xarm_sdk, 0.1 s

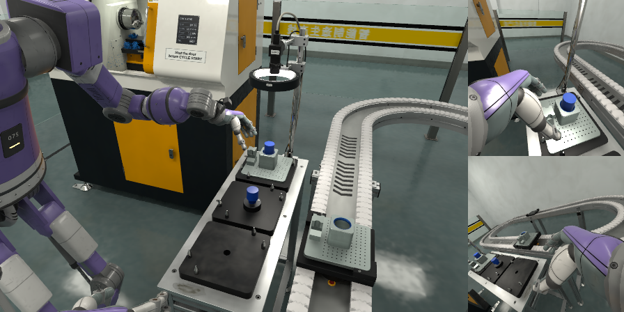R 481 -200 960, -13 81 -57, 99 16 0, 70, tips 15 4 124, 24 89 126, 6 89 125, -10 40 66. L 443 486 871, 56 1 -83, 0 -100 -1, 84, tips 15 3 125, 21 -96 126, 4 -97 126, -13 -97 122. Camera 725 -436 1396, -29 80 -52, 94 34 0
right.set_servo_cartesian([481.1, -200.0, 959.8, -180.0, -55.1, 99.0])
right.set_gripper_position(624)
right.move_thumb(15.5, 3.7, 124.4)
right.move_index(24.1, 89.3, 125.8)
right.move_middle(6.3, 88.9, 125.3)
right.move_ring(-10.0, 40.4, 65.8)
left.set_servo_cartesian([443.4, 485.7, 871.2, -179.5, -33.9, -0.2])
left.set_gripper_position(747)
left.move_thumb(14.6, 2.8, 124.7)
left.move_index(21.1, -96.2, 125.6)
left.move_middle(3.9, -96.9, 125.8)
left.move_ring(-12.9, -97.1, 121.9)

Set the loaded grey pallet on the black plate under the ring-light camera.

right.set_servo_cartesian([481.1, -200.1, 959.9, -180.0, -55.0, 99.0])
right.set_gripper_position(622)
right.move_thumb(15.5, 3.7, 124.5)
right.move_index(24.0, 88.5, 125.4)
right.move_middle(6.3, 89.1, 125.3)
right.move_ring(-10.1, 40.6, 65.7)
left.set_servo_cartesian([402.1, 464.5, 881.1, -179.7, -33.7, -0.1])
left.set_gripper_position(746)
left.move_thumb(14.6, 2.7, 124.8)
left.move_index(21.1, -96.0, 125.7)
left.move_middle(3.9, -97.1, 125.8)
left.move_ring(-12.9, -97.3, 121.9)
